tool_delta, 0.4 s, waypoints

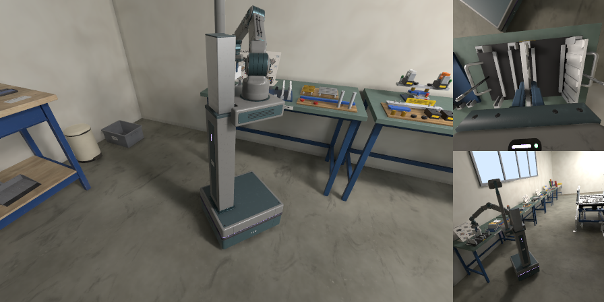R 73 397 1731, 0 100 0, -92 0 39, 12. Base. Camera 569, 0 57 82, 100 0 0

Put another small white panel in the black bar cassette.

R499498520500499501489 B500500500
